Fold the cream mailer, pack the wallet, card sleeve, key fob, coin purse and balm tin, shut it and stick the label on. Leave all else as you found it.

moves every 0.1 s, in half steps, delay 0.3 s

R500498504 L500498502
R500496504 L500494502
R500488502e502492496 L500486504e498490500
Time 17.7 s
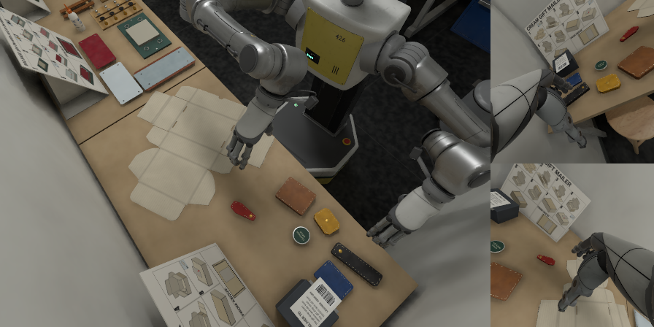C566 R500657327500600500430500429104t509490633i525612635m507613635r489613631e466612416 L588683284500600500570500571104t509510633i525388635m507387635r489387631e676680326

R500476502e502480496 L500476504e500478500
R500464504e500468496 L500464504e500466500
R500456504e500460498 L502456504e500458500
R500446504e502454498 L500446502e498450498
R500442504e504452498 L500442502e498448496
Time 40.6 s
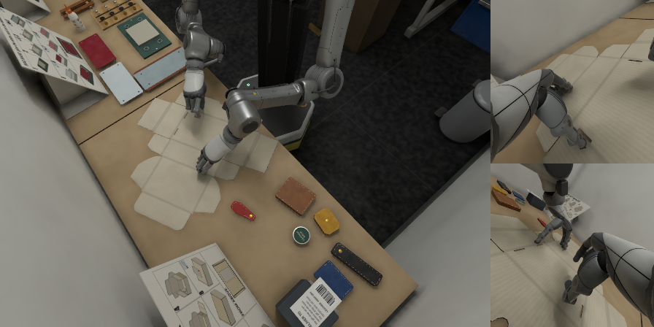C566 R450699384498593463496463407028t515520623i517581623m506547580r489543571e426695502 L463710347487598511578504562104t509511632i525388635m506386635r489387631e560682403

R499520482518474501500
R500510492510486501500 Lt501493502
Lt501494501m495511503
Lt501495501
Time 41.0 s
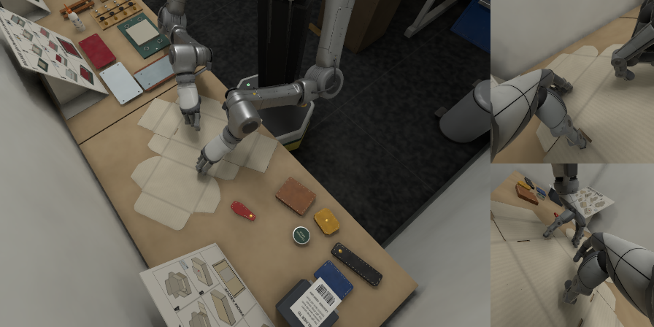C566 R448705378503598478515478404028t515520623i517581623m506547580r489543571e413686491 L463710347487598511578503562104t509511632i525388635m506386635r489387631e560682403

R502500500
hold
Lm495512502
hold
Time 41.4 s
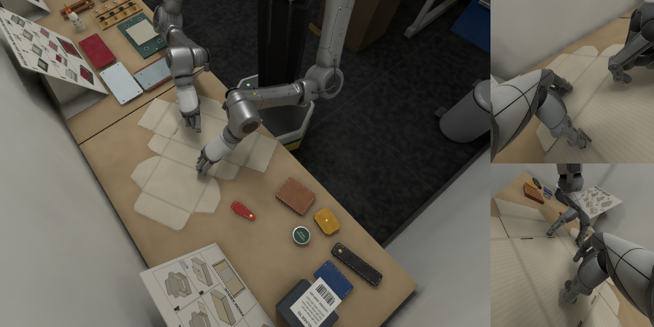C566 R448705378503598479516479404028t515520623i517581623m506547580r489543571e412685491 L463710347487598511578504562104t509511632i525388635m506386635r489387631e560682404

hold
Lm496513502
hold
Lm496513503
hold
hold
hold
Lm495513502
hold
hold
hold
Lm495514502
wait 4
R516496535496510500500 L508524504
R529494570492520500500 L506526506
R536494590488526499500 L505526510
R536498588488526501500e566546589 L503528510
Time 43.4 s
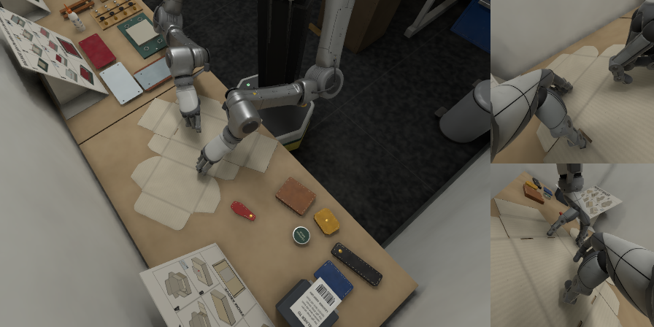C566 R448705378503598479516479403028t515520623i517581623m506547580r489543571e412685491 L463710346486598511578504562104t509511632i525388635m507387635r489387631e560682404

R536508588490526501500 Lm496515502
R536516584490524501500 Lm497515502
R527526565492520500500 Lm498515502
R518530541494516500500 L506528508
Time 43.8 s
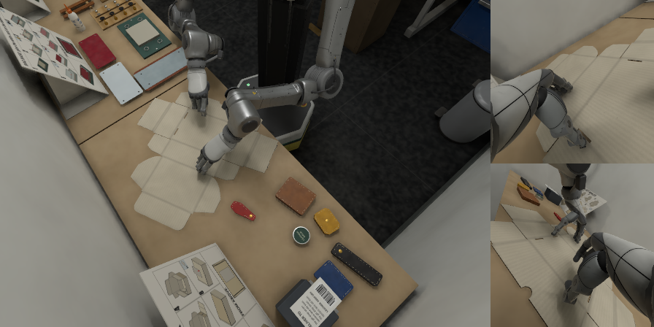C566 R455704396499596471499471404028t515520623i517581623m506547580r489543571e423694507 L463710347487599511578504562104t509510632i525388635m505386635r489387631e560682404

R509522518 Lm498516502
Lm499516502
hold
Lm499517502
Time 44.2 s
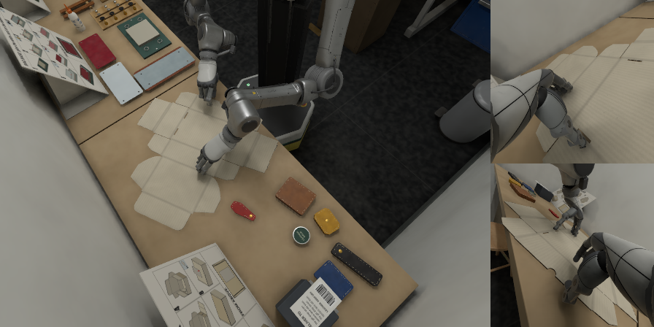C566 R459709407495594466486466407028t515520623i517581623m506547580r489543571e438700526 L463710347487599511578504562104t509510632i525388635m505386635r489387631e559683404

R500500502 Lm499517502
hold
R498508498508502498500 Lm500517502
R494520492522502497500
R495522488526500495500 Lm500518502
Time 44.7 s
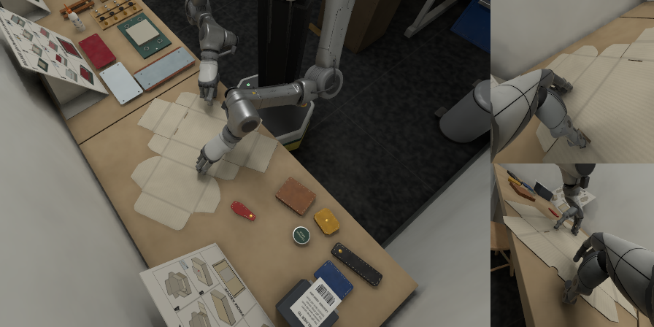C566 R459709408495594466486466407028t515520623i517581623m506547580r489543571e438700526 L463710347487599511578504562104t509510632i525388635m505386635r489387631e559683404

R495512490
R494508492
R494506492t500500501
R494506492 Lm500519503
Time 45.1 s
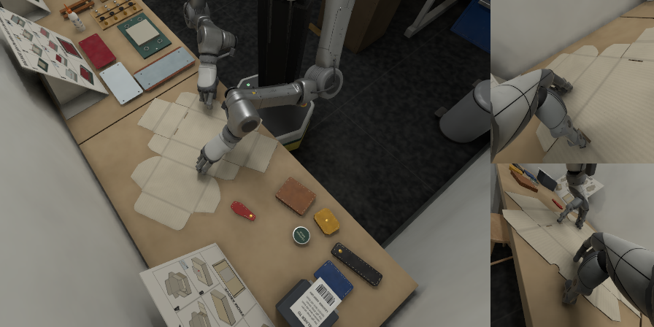C566 R459712407497598479485479403028t515520622i517581623m506547580r489543571e436700518 L463710347487599511578503563104t509510632i525388635m506386635r489387631e559683404

R494506494500500502500
hold
Rt500503501 Lm500520502
L504528508
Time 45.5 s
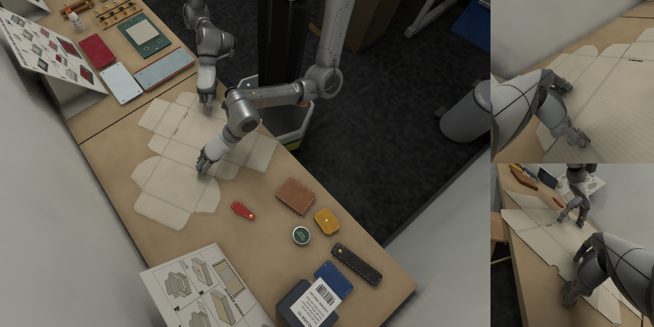C566 R458712406497598480485480403030t514518621i517581623m506547580r489543571e436700517 L463710347487599511578503563104t509510632i525388635m506386635r489387631e559683404

R494504496t501504502 Lm500521502
R494500496496500502500t501505502
R494496498494498502500
R494492500492498502500t501507501 Lm500521502
R494486498490498501500t501507500
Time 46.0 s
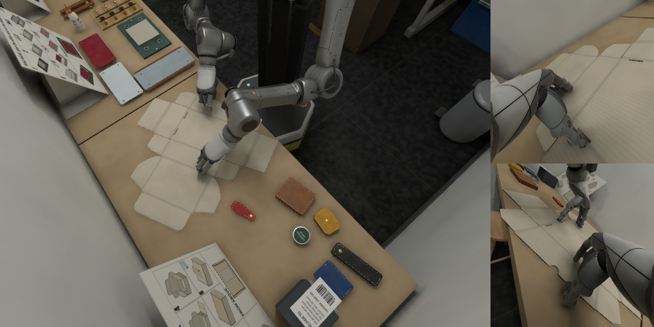C566 R458712405497598480484480403031t514517622i517581623m506547580r489543571e436700516 L463710347487599511577504563104t509510632i525388635m506386635r489387631e559683404

R496476496488500501500t501508499e492496510 Lm501521502
R494470494486500503500 Lm501522502
R495466490482500503500t502509498
R495472490484498503500t502511498
